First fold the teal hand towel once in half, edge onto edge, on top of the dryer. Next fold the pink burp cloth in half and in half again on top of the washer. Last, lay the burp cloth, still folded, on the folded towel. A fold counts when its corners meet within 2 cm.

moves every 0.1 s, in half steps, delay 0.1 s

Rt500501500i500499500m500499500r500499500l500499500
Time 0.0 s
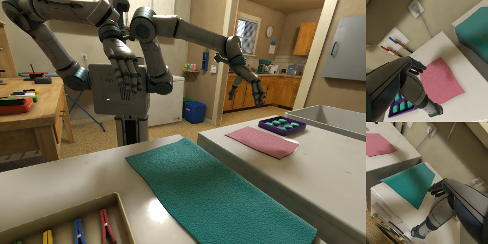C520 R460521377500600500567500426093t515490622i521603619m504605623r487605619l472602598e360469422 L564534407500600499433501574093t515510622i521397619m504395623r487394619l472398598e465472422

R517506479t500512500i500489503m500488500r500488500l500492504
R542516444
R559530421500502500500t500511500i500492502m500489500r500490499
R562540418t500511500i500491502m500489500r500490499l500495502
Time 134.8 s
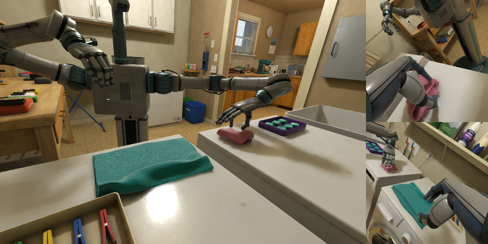C520 R441521383528596494578474443037t515522622i521573623m504573623r487574620l472575608e324500416 L560561408484599499599516506069t515488622i521439622m504370614r486375609l466388591e550528477

L498518500
L500508500
Lt501498500
Lt502493499
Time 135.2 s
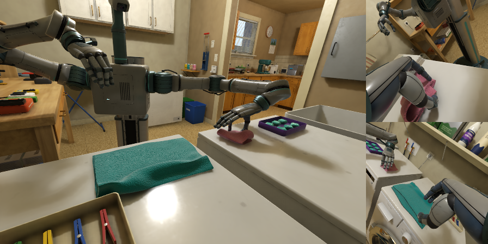C520 R441521383528596494578474443037t515522622i521573623m504573623r487574620l472575608e324500416 L560565408483599499599517503069t515489622i521439622m504370614r486375609l466388591e550528477

hold
Lt502489499
hold
Lt501494500
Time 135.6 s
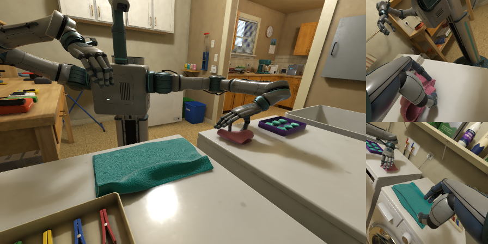C520 R441521383528596494578474443037t515522622i521573623m504573623r487574620l472575608e324500416 L560566408483599499599517503063t516482621i521439622m504370614r486375609l466388591e550528477

Lt500497500
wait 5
Lt500495500
Lt502479498
hold
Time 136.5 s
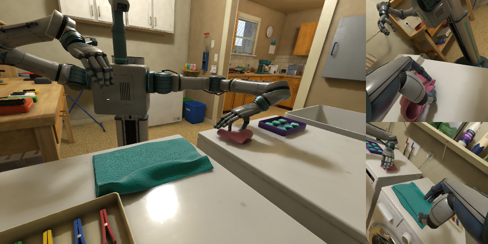C520 R441521383528596494578474443037t515522622i521573623m504573623r487574620l472575608e324500416 L560566408483599499598517503057t517476621i521439622m504370614r486375609l466388591e550528477

hold
Lt500494499
hold
hold
hold
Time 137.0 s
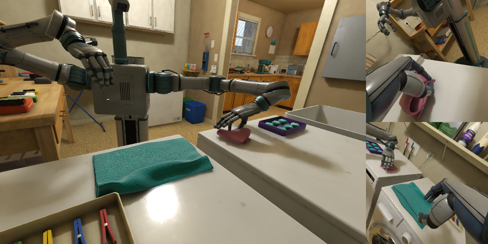C520 R441521383528596494578474443037t515522622i521573623m504573623r487574620l472575608e324500416 L560566408483599499598517503041t519460620i521438622m504370614r486375609l466388591e550528477

Lt500496498
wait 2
L502492500501500496500
L504484499502498493500
L506476499500496494500t500497499
L510470500500492494500
